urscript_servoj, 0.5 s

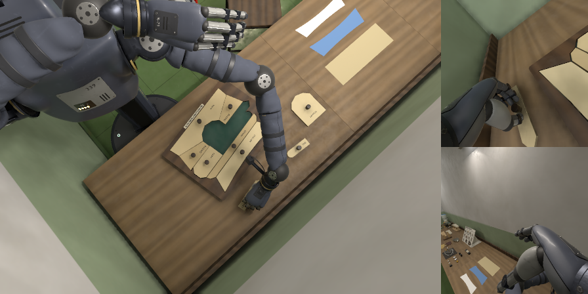R joints 148 -9 -78 85 -84 36 -77, 210 352 699, -25 73 -64, 79 54 30, 96, tips 15 -12 123, 21 106 124, 4 106 125, -13 107 122, -28 104 102. L joints 62 52 -89 63 124 -43 -72, 575 333 28, 0 0 -100, -51 86 0, 24, tips 15 -28 125, 21 -67 125, 4 -67 125, -13 -67 122, -28 -69 109. Torso joints 791. Camera 524 212 1181, -15 8 -99, 43 91 1
servoj([2.5844, -0.1484, -1.3647, 1.4872, -1.4605, 0.6288, -1.3396]) # right
rq_move(0) # right
set_thumb([0.015, -0.012, 0.123]) # right
set_index([0.021, 0.106, 0.124]) # right
set_middle([0.004, 0.106, 0.125]) # right
set_ring([-0.013, 0.107, 0.122]) # right
set_little([-0.028, 0.104, 0.102]) # right
servoj([1.0758, 0.9053, -1.5605, 1.1020, 2.1645, -0.7543, -1.2583]) # left
rq_move(191) # left
set_thumb([0.015, -0.028, 0.125]) # left
set_index([0.021, -0.067, 0.125]) # left
set_middle([0.004, -0.067, 0.125]) # left
set_ring([-0.013, -0.067, 0.122]) # left
set_little([-0.028, -0.069, 0.109]) # left
set_torso([0.791])

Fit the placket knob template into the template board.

rq_move(232) # left
set_thumb([0.015, -0.034, 0.124]) # left
set_index([0.021, -0.059, 0.125]) # left
set_middle([0.004, -0.058, 0.125]) # left
set_ring([-0.013, -0.057, 0.122]) # left
set_little([-0.028, -0.059, 0.109]) # left
